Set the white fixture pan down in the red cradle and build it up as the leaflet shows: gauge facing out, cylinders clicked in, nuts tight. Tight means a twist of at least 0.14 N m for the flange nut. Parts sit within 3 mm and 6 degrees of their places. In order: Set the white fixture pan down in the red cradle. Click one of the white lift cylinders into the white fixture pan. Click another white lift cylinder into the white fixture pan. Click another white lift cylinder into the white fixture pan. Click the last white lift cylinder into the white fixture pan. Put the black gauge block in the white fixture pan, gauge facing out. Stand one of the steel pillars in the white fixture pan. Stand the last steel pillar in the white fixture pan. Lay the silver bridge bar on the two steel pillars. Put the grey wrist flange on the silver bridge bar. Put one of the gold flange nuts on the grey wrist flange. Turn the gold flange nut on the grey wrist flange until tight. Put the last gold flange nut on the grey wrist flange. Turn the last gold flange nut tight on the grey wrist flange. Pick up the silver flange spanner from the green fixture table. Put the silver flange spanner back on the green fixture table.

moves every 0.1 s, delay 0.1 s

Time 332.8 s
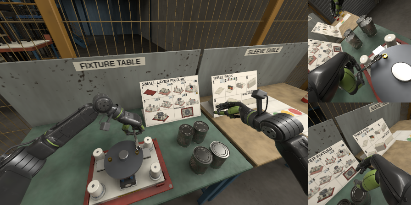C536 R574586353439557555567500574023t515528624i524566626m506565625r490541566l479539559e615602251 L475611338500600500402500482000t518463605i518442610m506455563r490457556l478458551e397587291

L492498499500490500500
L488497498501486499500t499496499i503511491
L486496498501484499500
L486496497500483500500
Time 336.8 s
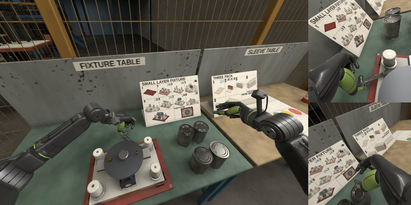C537 R574586353439557555567500574023t515528624i524566626m506565625r490541566l479539559e615602251 L465619349519598489443502418012t518472607i517434608m506456574r490460566l479461559e391592282

hold
L501506498498503501500
L502513498496507502500
L503519497494510503500
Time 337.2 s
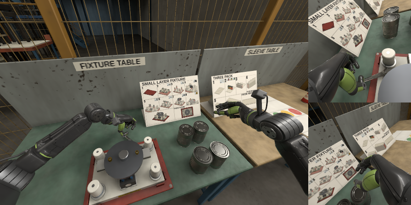C536 R574586353439557555567500574023t515528624i524566626m506565625r490541566l479539559e615602252 L466621349518598486440500420012t518472607i517434608m506456574r490460566l479461559e392592282

L504522497494512504500
L504521496495511503500
L503518496497507502500
L501516495498504501500
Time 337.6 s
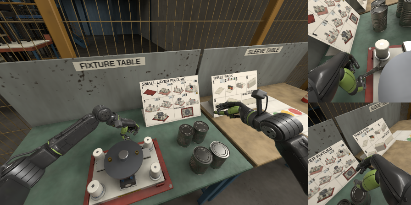C537 R574586353439557555567500574023t515528624i524566626m506565625r490541566l479539559e615602251 L467630347510597476428491431012t518472607i517434608m506456574r490460566l479461559e396594286

L500513496
L501512496
L501510496
L500505497
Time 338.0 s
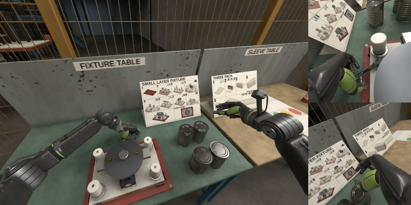C536 R574586353439557555567500574023t515528624i524566626m506565625r490541566l479539559e615602251 L468637346509596475427489433012t518472607i517434608m506456574r490460566l479461559e398596285

hold
hold
L500501498
L500502498
L500502498
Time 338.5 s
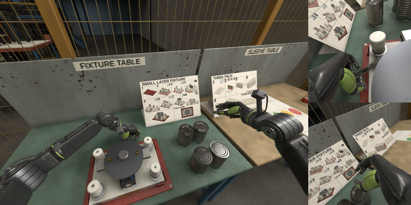C536 R574586353439557555567500574023t515528624i524566626m506565625r490541566l479539559e615602252 L468638345509596475427489433012t518472607i517434608m506456574r490460566l479461559e398597284

L500501498
L500501499
hold
hold
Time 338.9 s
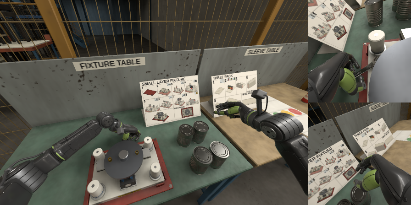C536 R574586353439557555567500574023t515528624i524566626m506565625r490541566l479539559e615602252 L468639345509596475427489433012t518472607i517434608m506456574r490460566l479461559e398597284

Lt500495500i501505500
hold
Li500505500
Lt500498500i500505500
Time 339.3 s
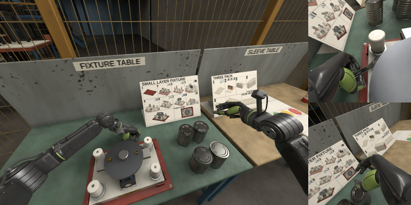C536 R574586353439557555567500574023t515528624i524566626m506565625r490541566l479539559e615602252 L468639345509596475427489433006t518468607i518438608m506456574r490460566l479461559e398598284

Li500505500
Lt500498500i501505500
Li500501500
Lt500499498i500502498r500500499
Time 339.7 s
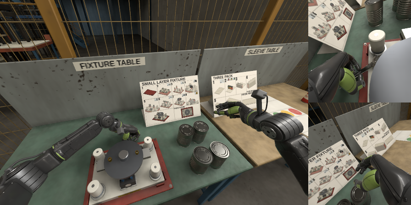C536 R574586353439557555567500574023t515528624i524566626m506565625r490541566l479539559e615602252 L468639345509596475427489433003t518467607i518442609m506456574r490460566l479461559e398598284

Lt501498497i501504497m500500497r500500497l500500497
hold
Lt500496498i501505498m500500497r500500497
Lt500497499m500500497r500500497l500500498
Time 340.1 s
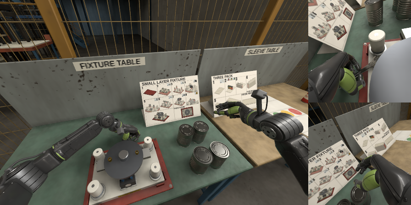C536 R574586353439557555567500574023t515528624i524566626m506565625r490541566l479539559e615602251 L468639345509596475427489433002t518467606i519442608m507456571r490460564l479461557e398598284

Lm500500497l500499498
Lm500500497r500500497l501499498
L499497500m500500497r500500497l500499498
L498494501
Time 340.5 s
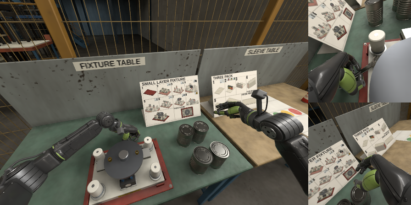C536 R574586353439557555567500574023t515528624i524566626m506565625r490541566l479539559e615602252 L468639345509596475427489433002t518467607i519443608m507456568r491460560l479460554e398598284

L497492502502500500500m500499498r499499498l500499498
L496492502503501501500
L495491503505501501500
L494491503506501501500t499497498m500500499r500498499
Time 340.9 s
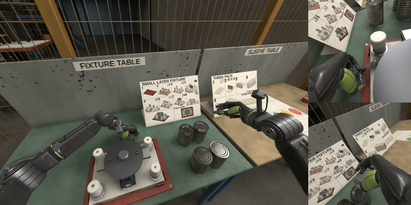C536 R574586353439557555567500574023t515528624i524566626m506565625r490541566l479539559e615602251 L467636346508597478426491433003t518467607i519443608m507455565r490459558l479459552e397596284

L494491503506502501500
L495491503506502501500
hold
L499497500
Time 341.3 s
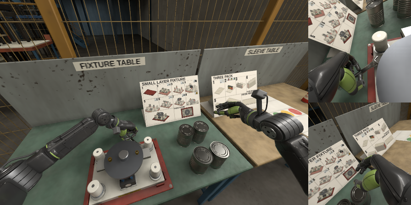C536 R574586353439557555567500574023t515528624i524566626m506565625r490541566l479539559e615602251 L465633348506599486425495434003t518467606i519443608m507455564r490458557l479459552e395595283

hold
hold
L500492500502503500500
L502483501503506500500
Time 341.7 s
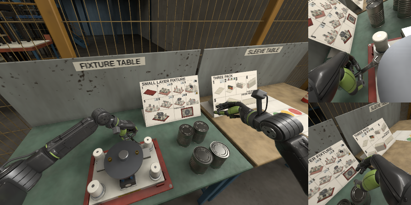C536 R574586353439557555567500574023t515528624i524566626m506565625r490541566l479539559e615602251 L465632349506599486425495435003t518467606i519443608m507455564r490457557l479459552e395595283

L503477502503508499500
L504474503504510499500
L503472503504510499500
L504472503504510499500
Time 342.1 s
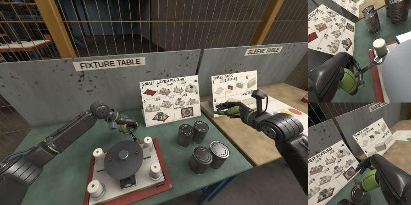C536 R574586353439557555567500574023t515528624i524566626m506565625r490541566l479539559e615602251 L466623350505600492417500445003t518467606i519443608m507455564r490457557l479459552e395592286

L503474500504511499500
L502475496504511498500e498489505
L501481486503509498500
L500490477503507498500
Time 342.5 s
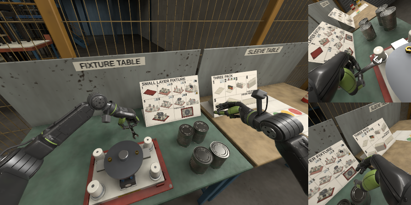C537 R574586353439557555567500574023t515528624i524566626m506565625r490541566l479539559e615602251 L467612350506600497409505459003t518467606i519443608m507455564r490457557l479459552e396587289

L500495475503506498500
L501498477502506498500
L504500482501505499500
L507503487501504499500
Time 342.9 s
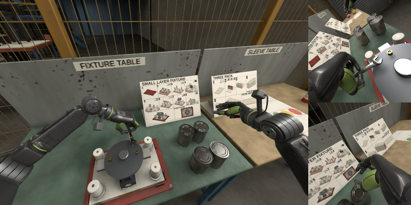C536 R574585353439557555567500574023t515528624i524566626m506565625r490541566l479539559e615602252 L468610340509600500406508468003t518467606i519443608m507455564r490457557l479459552e391588285

L508504491501504500500
L507503493500504500500
L504501495
L501500498500501500500
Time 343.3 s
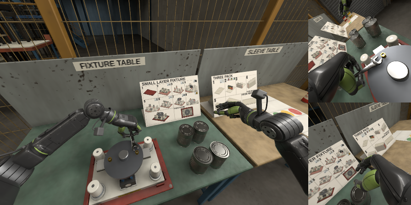C536 R574586353439557555567500574023t515528624i524566626m506565625r490541566l479539559e615602252 L472612337509600501404509474003t518467606i519443608m507455564r490457557l479459552e391589284

hold
hold
L500499497501500499500
L500500496501501497500
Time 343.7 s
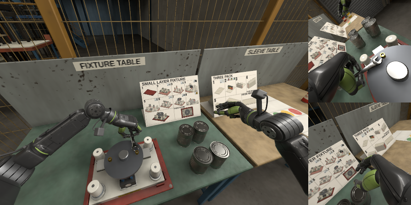C536 R574586353439557555567500574023t515528624i524566626m506565625r490541566l479539559e615602252 L472612337509600501404509474003t518467606i519443608m507455564r490457557l479459552e392589284

L499501496501501497500
L499500497501501498500
L501500496
L502499495500500499500
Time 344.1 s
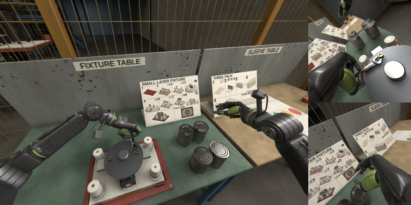C536 R574586353439557555567500574023t515528624i524566626m506565625r490541566l479539559e615602252 L472613335512599502404513476003t518467606i519443608m507455564r490457557l479459552e391590282

L502499495
L501499495
L501499495
L501499495
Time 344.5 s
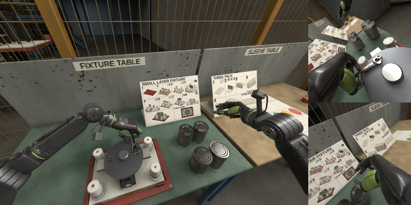C536 R574586353439557555567500574023t515528624i524566626m506565625r490541566l479539559e615602251 L473613334513599502404513475003t517466606i519443608m507455564r490457557l479459552e390591282

L502499495
L502499494
hold
hold
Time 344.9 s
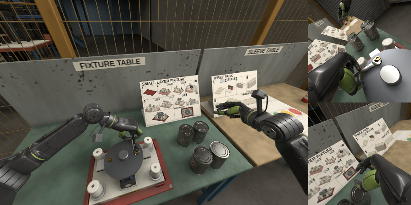C537 R574586353439557555567500574023t515528624i524566626m506565625r490541566l479539559e615602251 L474613332513599502404513476003t517466606i518443609m507455564r490457557l479459552e390591281

L500499498
hold
hold
L500499497500501499500
L500499497501501498500
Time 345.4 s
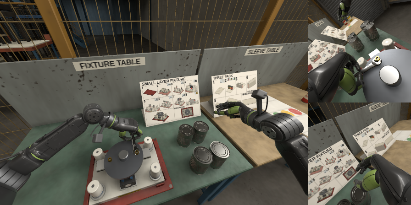C537 R574586353439557555567500574023t515528624i524566626m506565625r490541566l479539559e615602251 L474613332513599502404513476003t517466607i519443608m507455564r490457557l479459552e390591281

L500499496501500498500
L501499496501500498500
L501499496501500498500
L501498496501500498500
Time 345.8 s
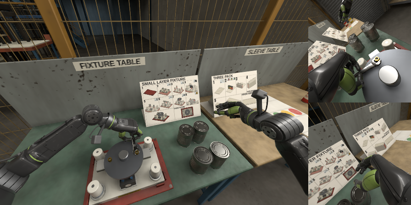C537 R574586353439557555567500574023t515528624i524566626m506565625r490541566l479539559e615602251 L474613332516599503404516476003t517466606i518443609m507455564r490457557l479459552e389592280

hold
L500499497500501499500
hold
hold
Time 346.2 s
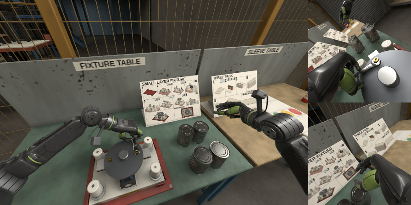C536 R574586353439557555567500574023t515528624i524566626m506565625r490541566l479539559e615602251 L475613331518598504404518477002t517466606i518443609m507455564r490457557l479459552e389592279

L501499500500503500500
L503498500500506500500
L505498501500508500500
L505499501500508500500
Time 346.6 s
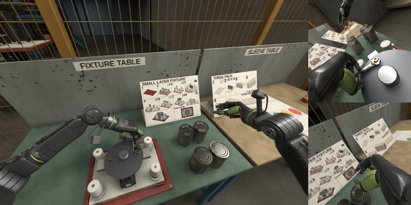C536 R574586353439557555567500574023t515528624i524566626m506565625r490541566l479539559e615602252 L475613331518598502404518481002t517466606i519443609m507455564r490457557l479459552e390592281

L504499501500507500500t502498499i501505497
L504499500501507500500
L504498499501508500500
L505498499500508500500
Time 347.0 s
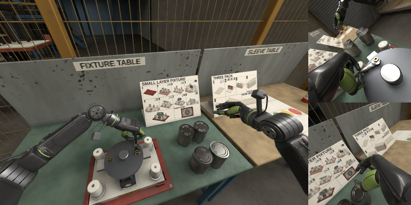C536 R574586353439557555567500574023t515528624i524566626m506565625r490541566l479539559e615602252 L477613332518598501402518492003t518467607i519443608m507455564r490457557l479459552e393593284

L506499499500508500500
L506499499500507500500
L505499498500505500500
hold
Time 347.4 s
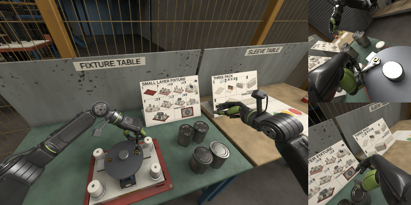C536 R574586353439557555567500574023t515528624i524566626m506565625r490541566l479539559e615602251 L479613332518598499402518504003t519467607i519444608m507455564r490457557l479459552e397593287

Lt499496498i500501500
hold
hold
L503499499500502503500t500497498
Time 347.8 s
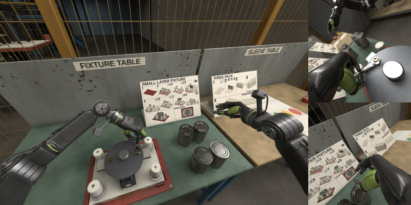C536 R574585353439557555567500574023t515528624i524566626m506565625r490541566l479539559e615602251 L479613332518598498402518506000t518466607i519447606m507455564r490457557l479459552e397593287

L504499499500504505500
L505499499500505506500t500498498i499498500m500500502r500501502l501500501
L506499499500506507500t500499499i499495501l500500503
L506499499501506507500t500500499i499493502m500501505r500501504l500501503
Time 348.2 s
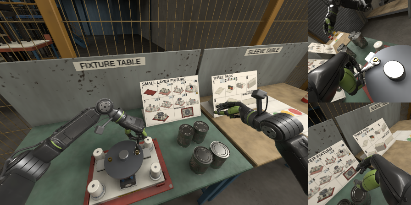C536 R574586353439557555567500574023t515528624i524566626m506565625r490541566l479539559e615602252 L480613332512599497401512511000t518466607i519447606m507456565r490458558l479459552e400591290

L506499498501506507500i499493502r500501504l501502506
L505499498501506506500t499500499l501502504
L505499498501506506500m500500502r500500502
L506499498501506504500t499499498i500501500m500500505r500500502l500500502
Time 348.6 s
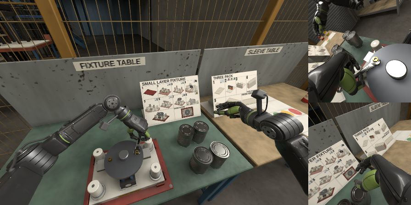C536 R574586353439557555567500574023t515528624i524566626m506565625r490541566l479539559e615602251 L481613332502600497402502520005t518468607i518439608m507457569r490459563l479461558e404589295

L505499498500505501500t499498498i500501500r500500502
L504499498500503500500m500500502r500500502l500500501
Lt499497498m500500501
Lt499496497
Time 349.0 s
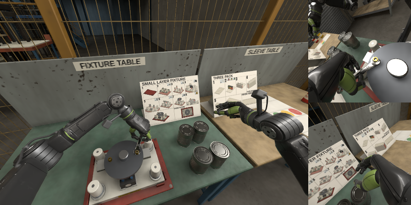C537 R574586353439557555567500574023t515528624i524566626m506565625r490541566l479539559e615602251 L483613332499600498404499527006t518469608i518439608m507457574r490459565l479461560e407588297

Lt499495497
hold
L502498499500502502500t499495497
L503498498501503504500t499494497
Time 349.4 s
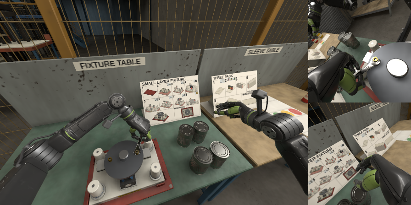C536 R574586353439557555567500574023t515528624i524566626m506565625r490541566l479539559e615602251 L483613332498600498404499527006t518469607i518439608m507457574r490459565l479461560e407588297

L505499498502503505500
L505499498501504505500t499494497
L505499498501504505500
L504498498501503504500
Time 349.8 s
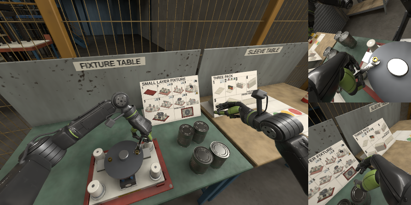C536 R574586353439557555567500574023t515528624i524566626m506565625r490541566l479539559e615602251 L484613331492600499406492532005t517468607i518439608m507457574r490459565l479461560e410586300

L503498498501502503500t500493497
hold
Lt500493496
Lt500496498i501505500
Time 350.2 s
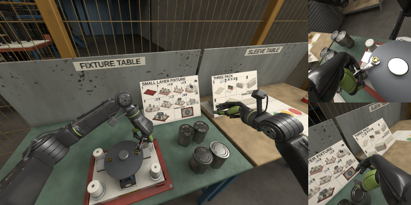C537 R574586353439557555567500574023t515528624i524566626m506565625r490541566l479539559e615602251 L484613331487599501407488535005t517468607i518439608m507457574r490459565l479461560e412585301

Lt500499499
Li500505500
Lt500499499i500505499
Lt500497498i500502499
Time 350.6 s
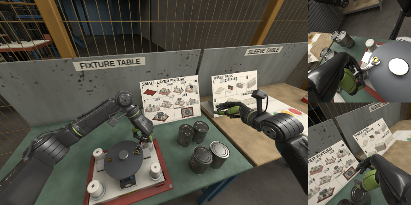C537 R574586353439557555567500574023t515528624i524566626m506565625r490541566l479539559e615602251 L484613331487599501407488535003t517469607i519444608m507457574r490459565l479461560e412585301

L501499499t501494497i501503498m500500497r500500498l500500497
Lt500494497r500500497
Lm500500497l501500497
Lm500500497r500500497l501499498
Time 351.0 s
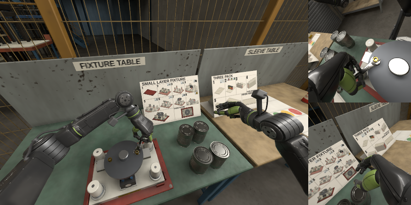C537 R574586353439557555567500574023t515528624i524566626m506565625r490541566l479539559e615602251 L484613331487599501407488535003t518468608i519444608m507457572r490459563l479461557e412585301

Lm500500497r500500497l501499498
Lm500500497l500500498
Lm500500497r500500497l500500498
L500498499500498499500
